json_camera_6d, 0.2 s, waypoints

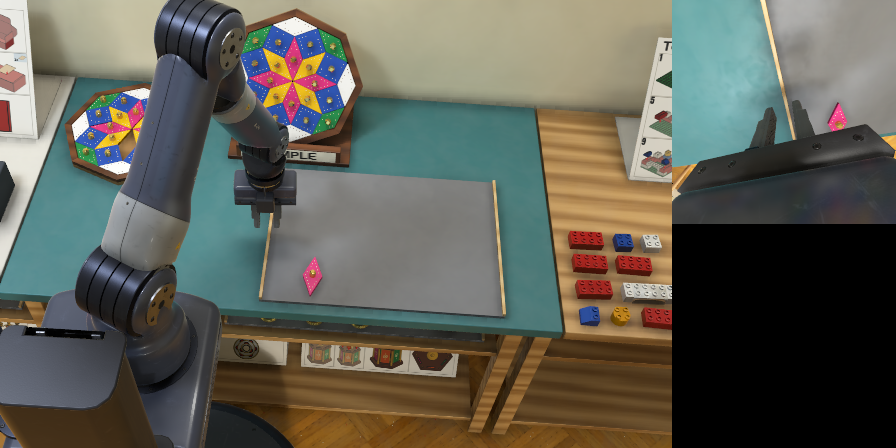R -131 -7 1544, -4 61 79, 100 1 5, 26. Base. Camera 1296, 4 -61 -79
{"arm": {"position": [-0.131, -0.007, 1.544], "rotation": [-0.024, -0.791, 0.612, 0.999, 0.008, 0.048], "gripper": 0.026}, "base": [0.000, 0.000, 0.000]}

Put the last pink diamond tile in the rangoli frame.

{"arm": {"position": [-0.091, 0.025, 1.524], "rotation": [0.020, -0.786, 0.618, 0.999, 0.038, 0.016], "gripper": 0.026}, "base": [0.000, 0.000, 0.000]}
